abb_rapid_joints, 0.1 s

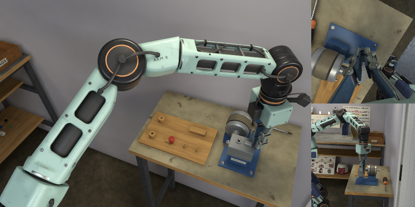R joints 24 62 -61 68 52 76 -11, 407 -497 115, 0 -2 -100, -93 -38 0, 7. Torso joints 330. Base. Camera -95 -310 773, 69 15 -71, 14 -99 -8
MoveAbsJ [23.6,61.6,-60.6,67.7,51.7,76.2,-11.3], vmax, fine, tool0;
g_MoveTo 7.5;
Set_torso [329.7];
Set_base [0.0,0.0,0.0];

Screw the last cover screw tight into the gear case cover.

MoveAbsJ [22.5,64.2,-65.3,67.2,56.1,79.0,16.1], vmax, fine, tool0;
g_MoveTo 0.4;
Set_base [0.0,0.2,0.0];
